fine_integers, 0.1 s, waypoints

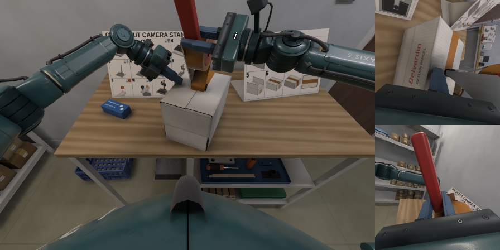R 504 -3 1222, 39 92 0, 78 -33 52, 22. L 591 32 1054, 7 -75 -66, -27 -65 71, 0. Base. Head 0 48. Camera 107 0 1356, 67 0 -74, 0 -100 0
50414,-300,122211,-12763,-14889,-18667,2192,59062,3188,105390,22795,-2809,2173,0,0,0,0,17,8386

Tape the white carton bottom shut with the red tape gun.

49233,205,121808,-12714,-15047,-18714,18,58969,3177,104924,22880,-2820,2078,0,15,0,0,65,8299
